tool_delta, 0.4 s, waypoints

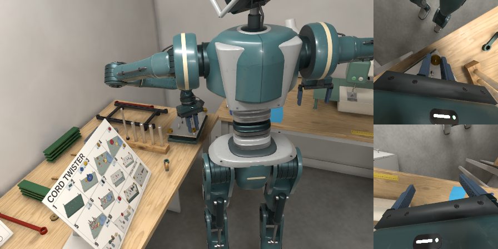R 508 703 1191, 0 100 0, -100 0 -3, 110. L -26 787 1158, 11 97 -21, -89 0 -45, 24. Base. Camera 869, -4 55 83, 100 7 0

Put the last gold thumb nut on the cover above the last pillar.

L498500505500500499496 B500500500
